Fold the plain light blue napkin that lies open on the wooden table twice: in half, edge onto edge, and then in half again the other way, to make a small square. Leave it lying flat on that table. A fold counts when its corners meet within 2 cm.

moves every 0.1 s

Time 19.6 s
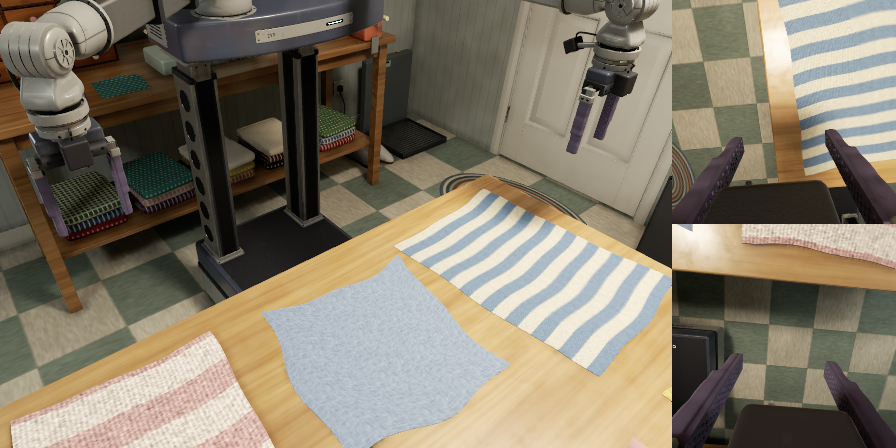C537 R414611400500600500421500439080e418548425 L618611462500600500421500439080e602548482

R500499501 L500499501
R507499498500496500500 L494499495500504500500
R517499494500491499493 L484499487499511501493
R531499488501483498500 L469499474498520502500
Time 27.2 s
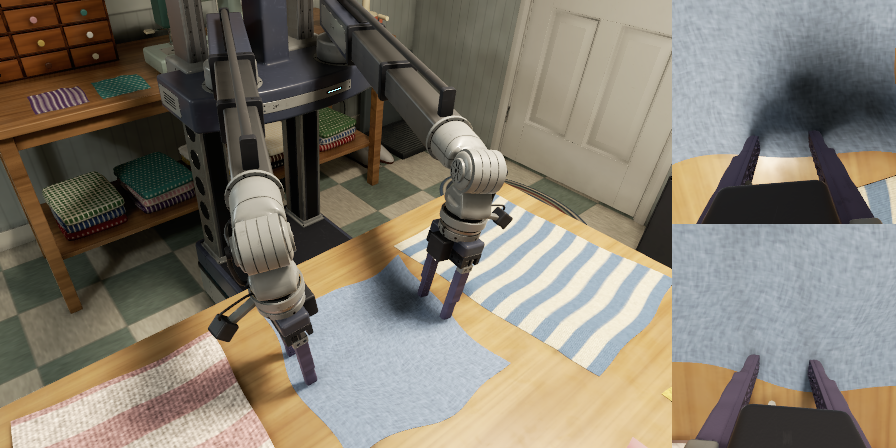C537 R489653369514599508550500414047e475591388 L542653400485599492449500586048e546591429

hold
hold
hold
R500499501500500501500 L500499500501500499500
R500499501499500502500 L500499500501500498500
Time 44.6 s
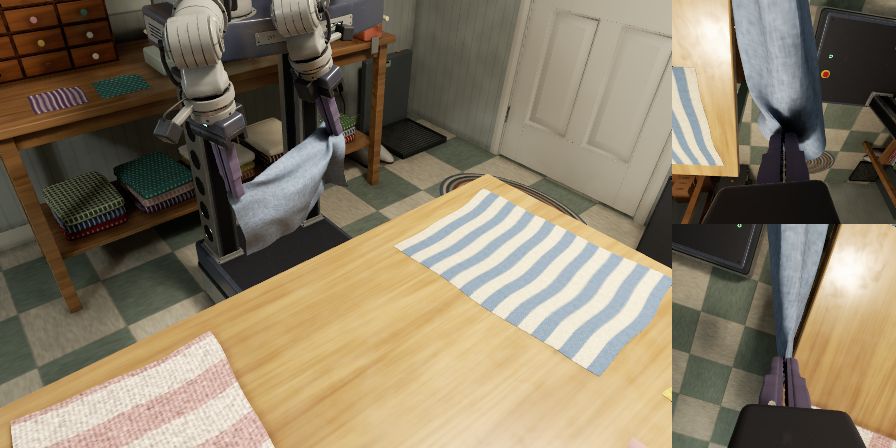C537 R462611420509599511577500437002e453549439 L501607467524593529423500564002e489549474

hold
hold
L501499501
hold
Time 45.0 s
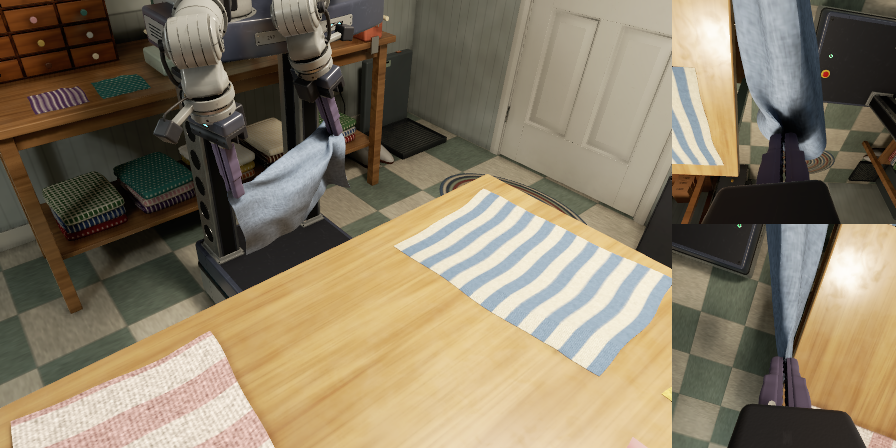C537 R462611420509599511577500437002e453549439 L501607467524593529423500564002e489549474

hold
L501499502
hold
hold
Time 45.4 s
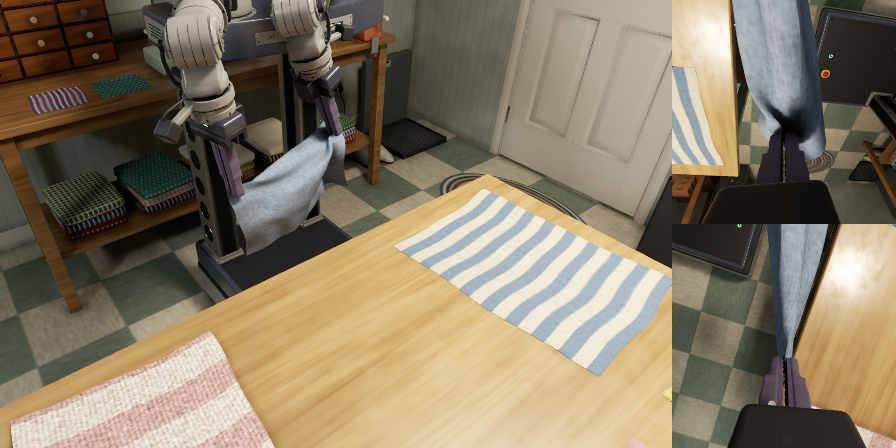C537 R462611420509599511577500437002e453549439 L501607467524593529423500564002e489549474

hold
hold
hold
hold
hold
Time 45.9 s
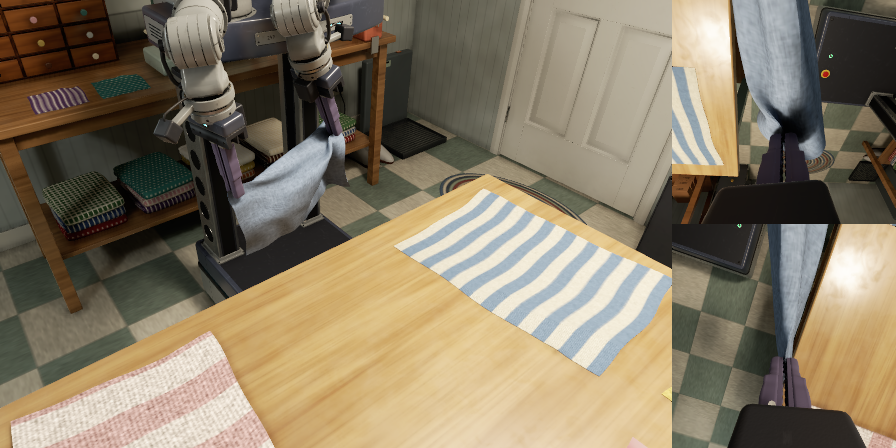C537 R462611420509599511577500437002e453549439 L501607467524593529423500564002e489549474

R499499499497500497500 L500502501499499506500
R498498498494500493500 L499505500498498512500
R497496498491500489500 L498507499496496520500
R496494497489500486500 L496505499495495526500
